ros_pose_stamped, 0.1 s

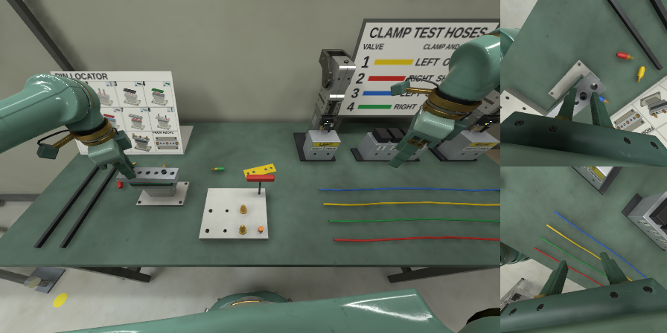R 401 -404 201, 0 -1 -100, 69 -72 0, 61. L 469 301 135, 0 0 -100, 90 43 0, 27. Base. Camera 149 -8 501, 63 -6 -77, -10 -100 0
right_pose: {position: {x: 0.4014, y: -0.4041, z: 0.2009}, orientation: {x: 0.928, y: 0.373, z: -0.002, w: 0.003}}
right_gripper: {position: 0.0609}
left_pose: {position: {x: 0.4693, y: 0.3012, z: 0.1349}, orientation: {x: -0.535, y: -0.845, z: -0.001, w: 0.001}}
left_gripper: {position: 0.0270}
base: {forward: 0.0000, left: 0.0000, turn_left: 0.000}

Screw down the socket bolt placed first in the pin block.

right_pose: {position: {x: 0.4014, y: -0.4041, z: 0.2009}, orientation: {x: 0.928, y: 0.373, z: -0.002, w: 0.002}}
left_pose: {position: {x: 0.4687, y: 0.3002, z: 0.1454}, orientation: {x: -0.531, y: -0.847, z: -0.001, w: 0.002}}
left_gripper: {position: 0.0273}
base: {forward: -0.0001, left: 0.0000, turn_left: 0.000}
